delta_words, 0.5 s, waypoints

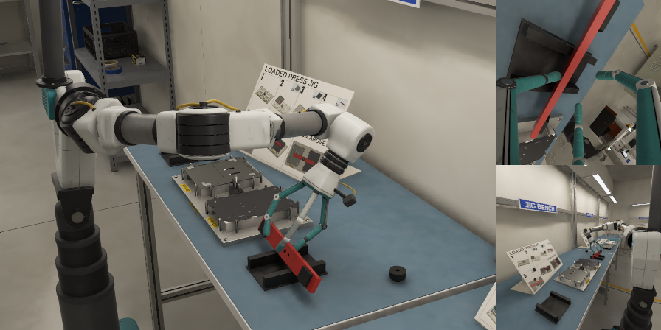R 49 765 1300, -56 80 -21, -75 -60 -28, 69, tips 0 -40 199, 36 21 200, -35 21 199. Base. Camera 1693, -1 40 92, 100 3 0

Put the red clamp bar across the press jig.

R left 31 near 11 tipaway 9 tipright 25 open 1t500498501i500500500m500500500 B500500500
